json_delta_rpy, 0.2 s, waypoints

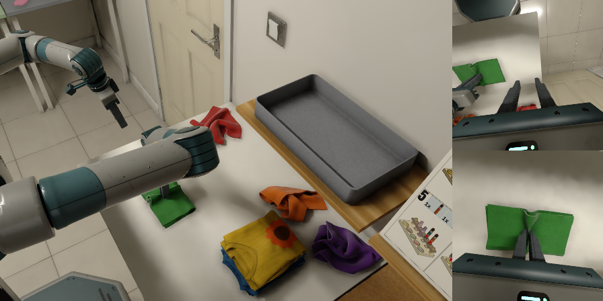R 513 30 22, 0 0 -100, 0 100 0, 8. L 485 273 188, 21 0 -98, 0 100 0, 40. Base. Camera 241 -784 1115, 37 58 -73, 84 -54 0

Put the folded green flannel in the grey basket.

{"right": {"position": {"x": -0.2, "y": -0.5, "z": 21.2}, "rotation": {"roll": -0.1, "pitch": 0.2, "yaw": 0.0}, "grip": 0.04}, "left": {"position": {"x": 0.0, "y": 0.1, "z": 0.1}}}
